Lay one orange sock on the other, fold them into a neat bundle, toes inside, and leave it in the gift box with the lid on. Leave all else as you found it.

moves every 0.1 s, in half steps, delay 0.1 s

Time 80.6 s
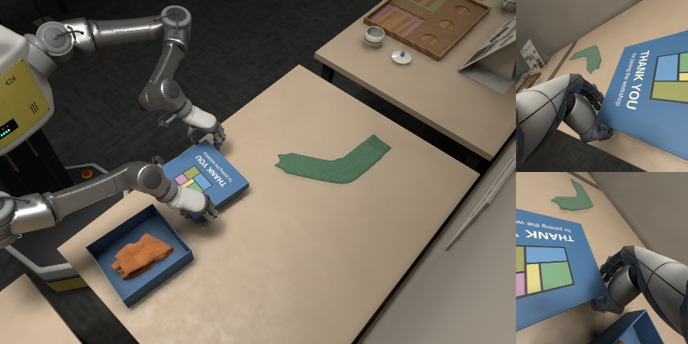C555 R462772400500600500600500491044t513519634i525581636m506578635r489574631e358708360 L464772466500600500400500508046t513481634i524418635m506421635r489425632e434726558

R491434492t499502500i500498500e493456499 L494432489500502500500t500495500
R477446484500508500500t499502500e486464489 L498444479500510500500t500494499i500504499
R458464477500520500500t499505499i500497499m500499500e478476479 L505464469500522500500t500495499
R443484470500528500500t499505499e468484470 L508482457500530500500t500496499
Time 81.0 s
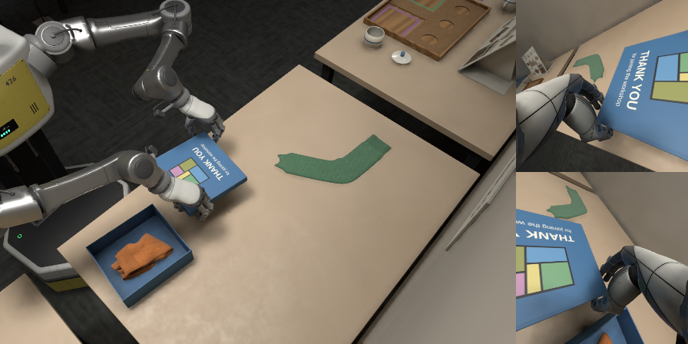C555 R457759397500600500599500484045t513519634i524581636m506579635r489574631e354698356 L464759462500600500401500515046t513482634i525418636m506420635r489425632e435718556

R437494465500532500500t499504499 L507492449500532500500t500493499i500505499m500501500
R436498463499532501500t499506500i501496500 L507496446500532500500t500490499i500506499m500502500
R436500466500532503500t499507500i501495500 L504498443499532499500t500488499i500507500
R437500470501532501500t499507499m500499500 L503498442499532499500t500489499
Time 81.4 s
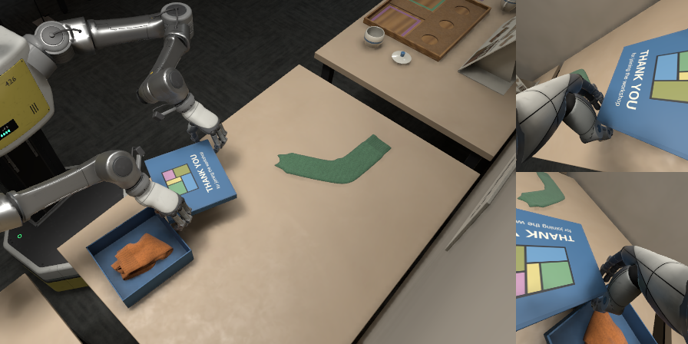C555 R446758390501600500593499464044t514520634i525582636m506578635r489574631e347696351 L466759453499600501407499536045t513481634i524418635m506422635r489425632e437719552

R437498473500532500500t499505499i500495499 L502496441499532499500t500492499r500501500
R437498473499532501500t499503499m500501500e477492484 L502496438499532499500t499495499i500507499
R439500474500530503500t498502499i500496499e476488485 L500498436500532500500t499496499i501506499m500499500
R442500477501530501500t499502500i500497500 L499498435499530501500t499497500i501505499
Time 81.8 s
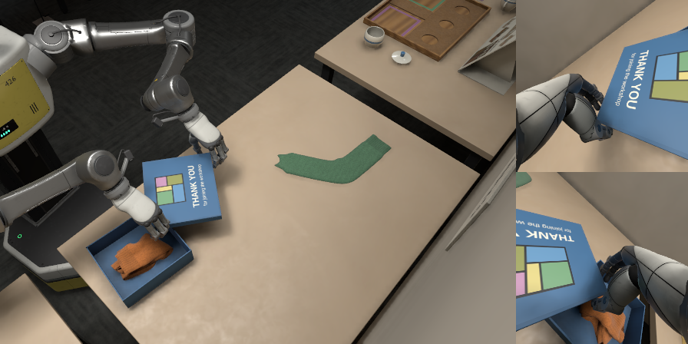C555 R433758384501600500582499443044t513519634i525581635m506578635r489574631e340695345 L468759440500600501418500557045t513481634i524418636m506422635r489426632e439720544

R442498477500532500500t499503500 L499498432497530500500t499496500i500503499
R443498479499532501500t499507499i500496499m500499500 L497496431499532499500t499497500m500499500
R446498481500532503500t499507499i500496499 L494498431499532499500t499497500i500502500
R447498483500532503500t499505499 L493498429499532499500t499497499
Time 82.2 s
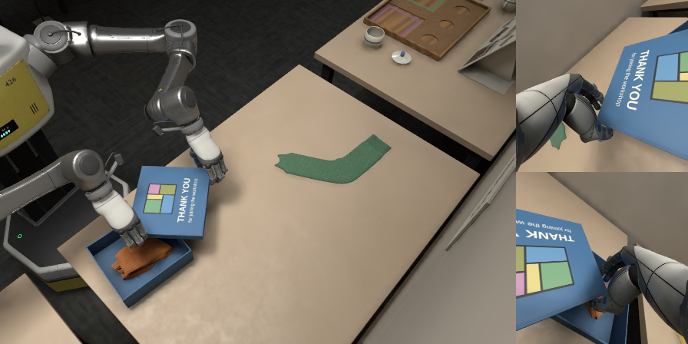C555 R419758378501600500564500424044t514520634i525581635m506578635r489574631e334693341 L468759423500600501436499576047t513483634i524419635m506421635r489426632e442722531

R447498486499532501500t499504500 L490496427499532499500t500494499i500503500
R450498485500532500500t498503500i500497500m500501500e490492496 L489498425497532500500t499494499
R452500487500532500500t498503500 L489498425497530500500t499494499i500504499m500501500
R453498488499532501500t499503500 L486498425500530500500t499494499
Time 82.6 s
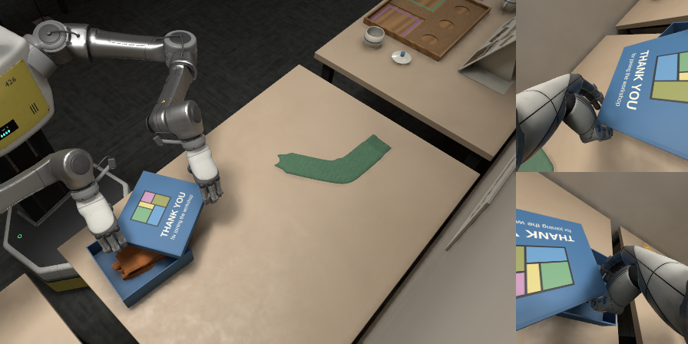C555 R409759375501600500545500411045t513519634i525581636m506579635r489574631e331691339 L467759407500600500455500589046t513482634i524418636m506421635r489426632e443722517

R455498490499532501500t499503500 L483498423500532500500t499494499i501505499
R459498491501532501500t499502500i500498500 L481498424499532499500t499494500e493492421
R462498491501532501500t499502500e499490501 L480498423499532499500t499493500
R463498492499532501500t500502500e502474507 L477496423497532500500t499493500
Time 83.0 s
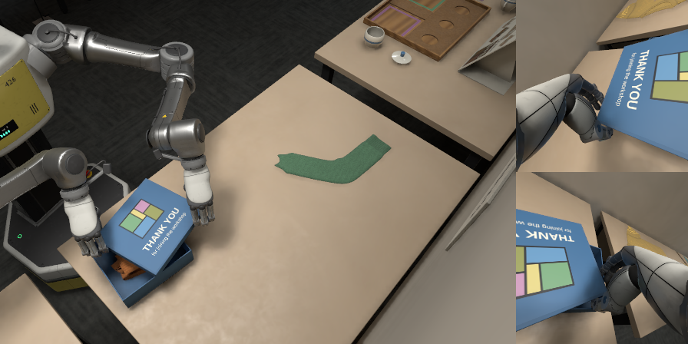C555 R401759373501600501525501403045t513519634i524581636m506579635r489574631e329691339 L464759393500600501475499597045t513481634i525419635m506421635r489426632e442721505

R463498492499532501500t500502499e502470510 L474498423499530501500t499495499
R466498495499532501500t500502499e504476510 L473500424500530500500t499496499i500504500
R470502496500532500500e507474513 L473500424499532499500t499497499m500499500
R477512498500526500500t500504500e510480513 L478510442499526499500t499497500i500503500
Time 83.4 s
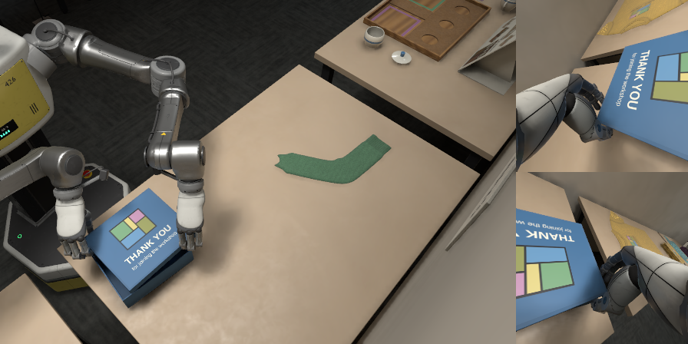C555 R393759371500600500502500400046t513518634i524581636m506579635r489574631e329685340 L459759375500600501498499600045t513482634i525418636m506421635r489426632e437719487

R487526496t500507499i501497499m500499500e510500507 L487526471t499497500
R496528499t500507499i501496499e508516500 L493530493t499497500
Rt499505499 Lt499497499
Rt499503500i500496500 Lt499497499
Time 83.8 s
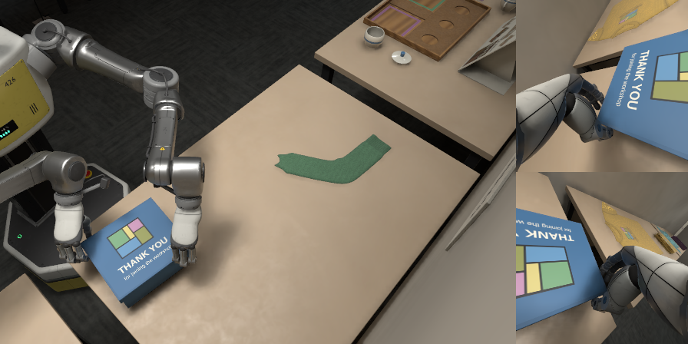C555 R391764370500600500493500400043t514520634i525582635m506578635r489574631e330684341 L457764369500600500507500600046t513482634i525419636m506421635r489426632e433720477

R499498501500500500500t499503500m500501500 Lt500497499
Rt499503500 Lt500494500m500501500
R500500503t499502500i500498500 L497502503t500492499i500505499
R500504506t499502500 L496504504500502500500t500492499
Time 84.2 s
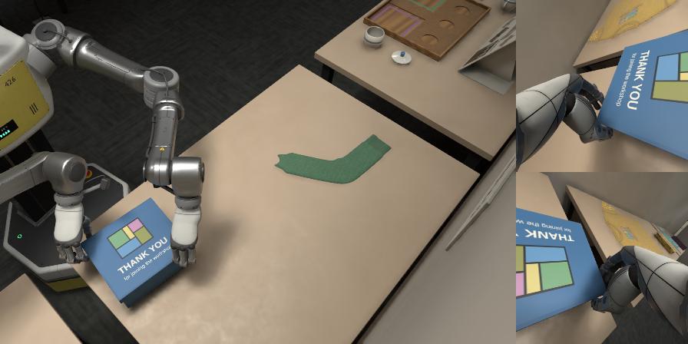C555 R391764370500600500493500400045t513519634i525581636m506579635r489574631e330684341 L457764369500600500507500600046t513481634i525419636m506421635r489426632e433721477

R499508507499500499500t499502500 L494506506t499494499
R499510504t500502500 L497508506t499496500i500504500
R500512503 L496510504t499497500
R500512503 L497512503t499497500i500503500
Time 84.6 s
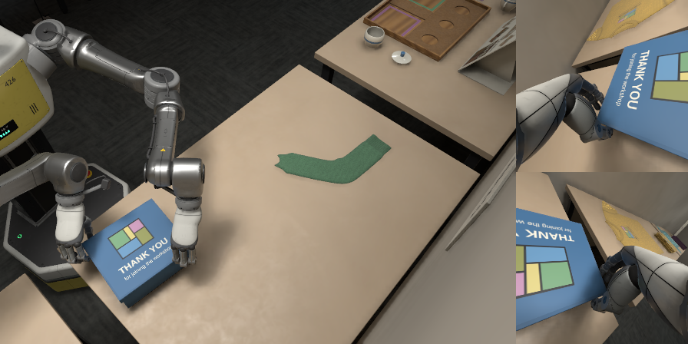C555 R391766371501600500493500400045t513519634i525581636m506579635r489574631e331685341 L457766369500600500507500600045t513481634i525419636m506421635r489426632e434722478

R499512501 L497514503500500500500t499497499m500499500
R500512500 L497516503t499498499
R500510500 L497516503t500498500
R500510503 L497516503t500497500
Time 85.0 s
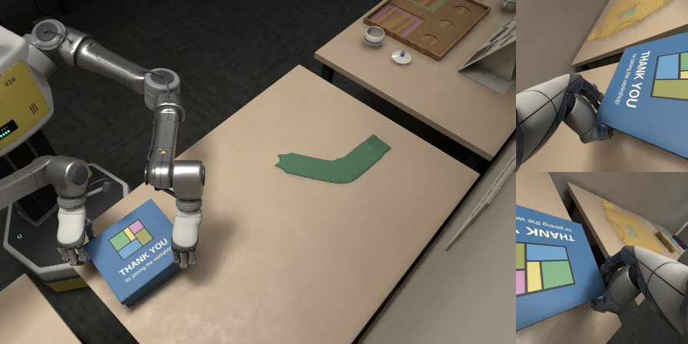C555 R391769371500600500493500400045t513519634i525581636m506579635r489574631e331687341 L457768369501600500507500600046t513482634i525419636m506421635r489426632e433723478

R500508503 L496512504t500494500i500503499m500501500
Lt500494499
Lt500495500
Lt499497500
Lt499497500
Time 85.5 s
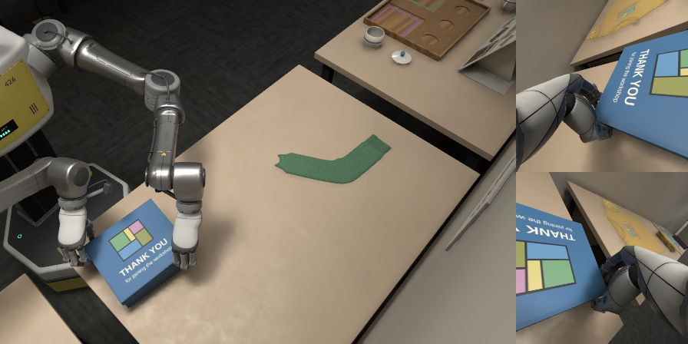C555 R391770371501600500493500400045t513519634i525581636m506579635r489574631e332688341 L457770369501600500507500600044t513481634i525419635m506421635r489426632e433725478

Lt499497500m500499500
R503500503 L499500504t499498500i500502500
L502500504t499498500
R503500506 L502500504t500498499
R503500506 L500500506t500498499
L499504504t500498500
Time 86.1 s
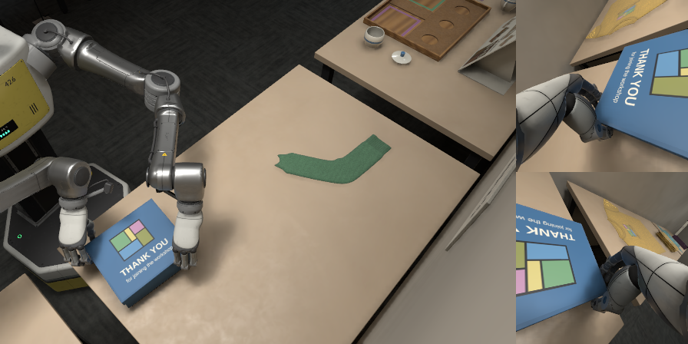C555 R391771371501600500493500400045t513519634i525582636m506579635r489574631e332688341 L457770370500600500507500600045t513482634i525420635m506421635r489426632e433725478

L499508504t500495500i500502500m500501500
L497510503t500492499i500503500
L499510501t500494499
L499510501t499496500
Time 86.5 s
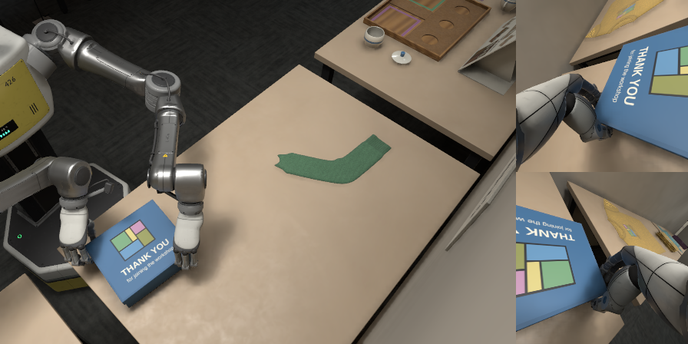C555 R391771371501600499493499400045t513519634i525581636m506579635r489574631e333689341 L458772370501600500507500600043t514480634i525420636m506421635r489426632e433726478

L496508502t499498500
L496508502t499499500i500502500m500499500
L497508503t499499500i500501500
Lt499499500
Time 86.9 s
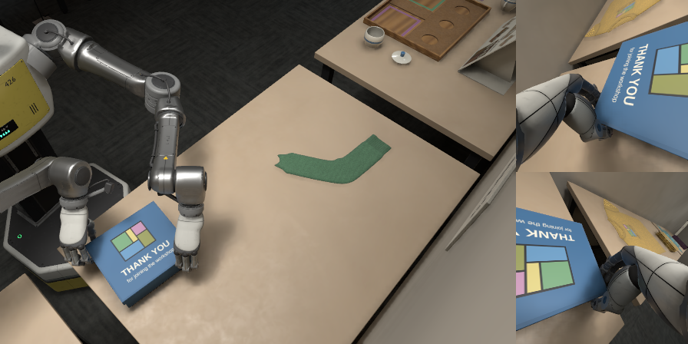C555 R391771371501600499493499400045t513519634i525581636m506579635r489574631e333689341 L458775370501600500507500600044t513481634i525420636m506421635r489426632e433727478

Lt499499500
Lt499499500
hold
Rt500501500i500499500
Rt500501500i500501500 Lt500499500i500499500
Rt500499500m500501500r500501500 Lt500501500m500499500r500499500
Ri500501500 Li500499500
Rt500498500i500501500m500502500r500502500 Lt500502500i500499500m500498500r500498500
Ri500502500m500502500r500502500 Li500498500m500498500r500498500
Rt499495500i500506500m500505500r500505500 Lt499505500i500495500m500495500r500495500
Rt499493499i500508499m500509500r500512500 Lt499507500i500491500m500492500r500489500
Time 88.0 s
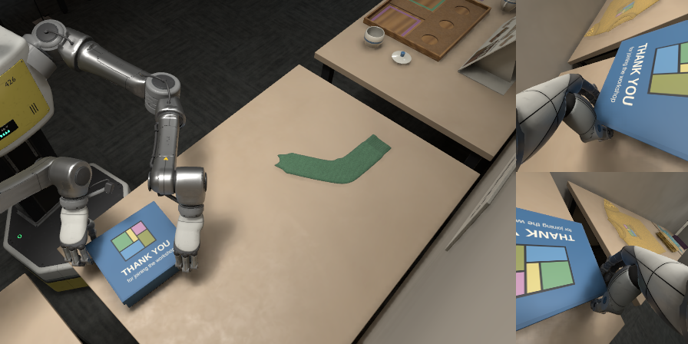C555 R391771371501600500493500400050t513516634i525584636m506582635r489577631e333689341 L457775370500600500507500600049t513483634i524418636m506418635r489423632e433727478

Rt499491499i500509499m500511500r500514500 Lt499508499i500490500m500490500r500486500
Rt499492500i500508500m500510501r500515500 Lt499508499i500490500m500490500r500485500
Rt499496500m500506500 Lr500490500
Rm500503500
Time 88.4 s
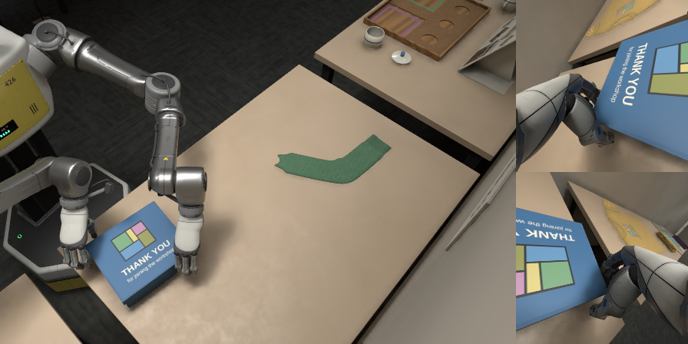C555 R391771371501600500493500400073t511506634i525595635m506594636r489594632e333689341 L458775370500600500507500600071t512493634i525405636m506406635r489406632e433727478

hold
hold
R499486501 L500486503
R496468502 L501468501
R490452502 L503452503
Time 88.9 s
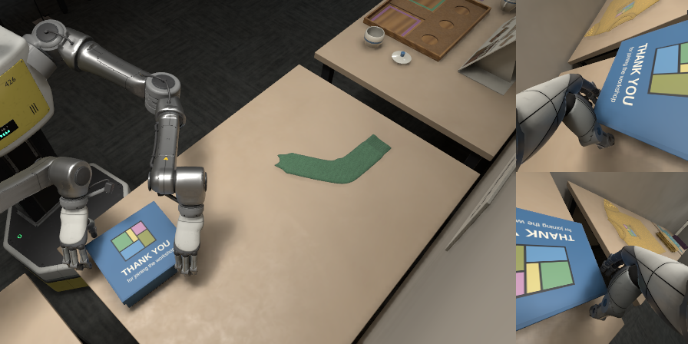C555 R391769371501600500493500400074t511506634i525597636m506596635r489597631e332687341 L458773370500600500507500600074t511495633i525404636m506404635r489404632e433726478

R486448503 L509446503
R479444502e477450506 L520442502
R465438502e468432511 L533438501
R453434502e456436505 L541432501
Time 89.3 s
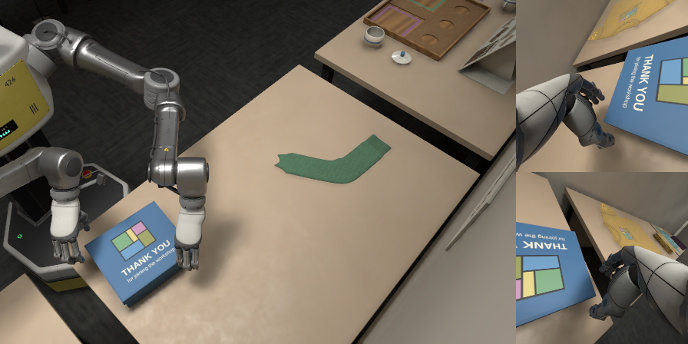C555 R389759371501600500493500400074t511506634i525596636m506596635r489597631e328680342 L460764370500600500507500600074t511495633i525404636m506404635r489404632e433721477

R451432502e451446502 L545430499
R462448502e462456505 L535448501
R482474502 L516474501
R496492502
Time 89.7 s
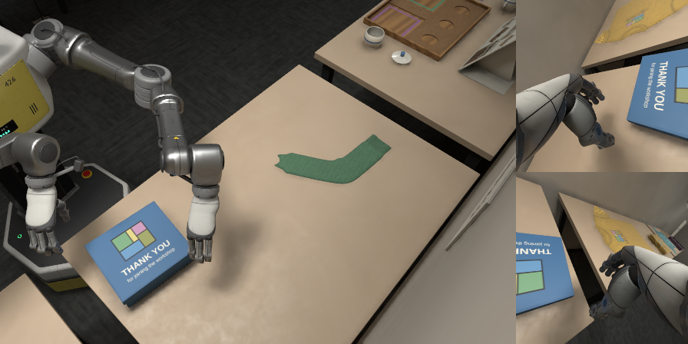C555 R379746371501600500493500400074t511506634i525596636m506596635r489597631e318667343 L469751369500600500507500600074t511495633i525404636m506404635r489404632e430711469

hold
hold
hold
L497498506
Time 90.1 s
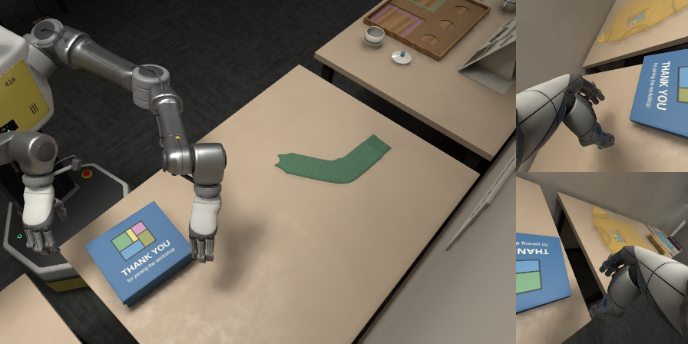C555 R379746371501600500493500400074t511506634i525596636m506596635r489597631e317666343 L470750369500600500507500600074t511495633i525404636m506404635r489404632e429711468

R500498506 L496498507
L496496507
L497496506
hold
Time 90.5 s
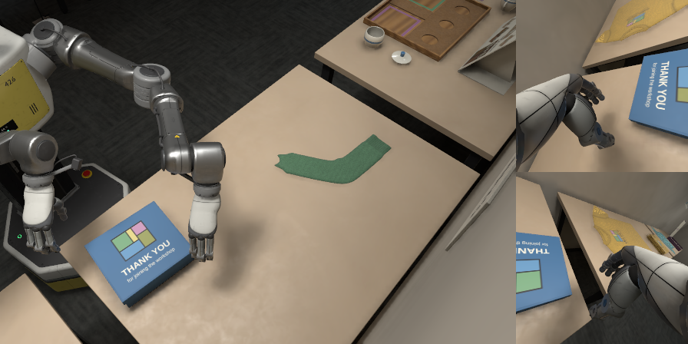C555 R379746372501600500493500400074t511506634i525596636m506596635r489597631e318666343 L470750370500600500507500600074t511495633i525404636m506404635r489404632e430711470

hold
hold
hold
hold
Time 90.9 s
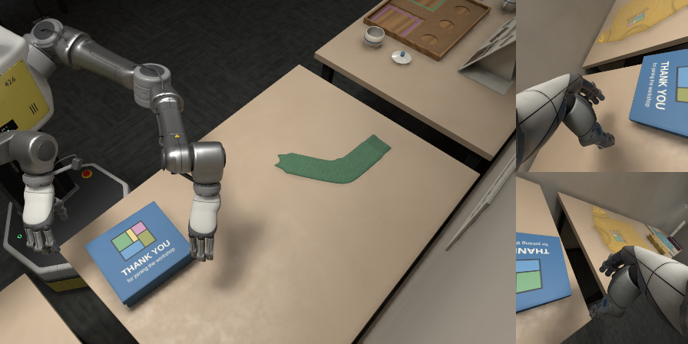C555 R379746372501600500493500400074t511506634i525596636m506596635r489597631e318666343 L470750370500600500507500600074t511495633i525404636m506404635r489404632e430711470

hold
hold
hold
hold
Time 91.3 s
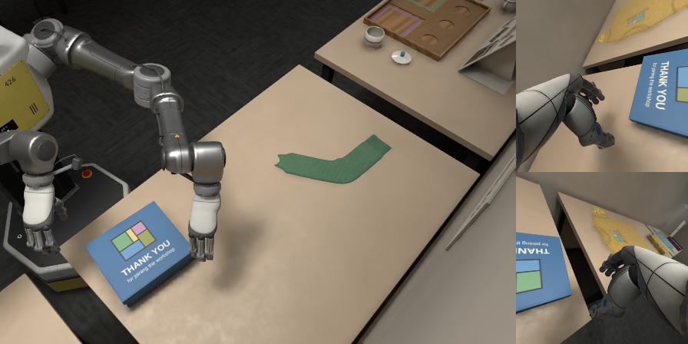C555 R379746372501600500493500400074t511506634i525596636m506596635r489597631e318666343 L470750370500600500507500600074t511495633i525404636m506404635r489404632e430711470

done
